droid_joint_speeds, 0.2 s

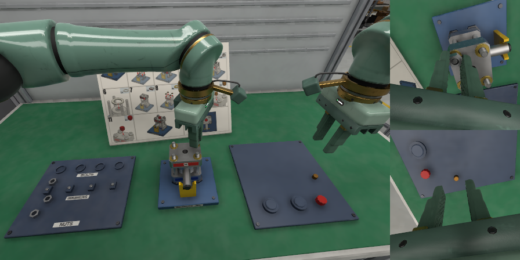R joints 125 59 -105 110 -113 111 -81, 469 -295 142, 0 0 -100, 100 8 0, 30. L joints 117 9 -100 85 -105 102 -71, 500 -3 119, -1 -1 -100, -93 38 1, 16. Torso joints 258. Base. Camera 184 0 431, 75 0 -67, 0 -100 0

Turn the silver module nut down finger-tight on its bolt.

[0.00, 0.00, 0.00, 0.00, 0.00, 0.00, 0.00, 0.73, 0.07, -0.02, -0.10, 0.00, 0.12, -0.09, -1.48, 0.90, 0.000, 0.000, 0.000, 0.00]
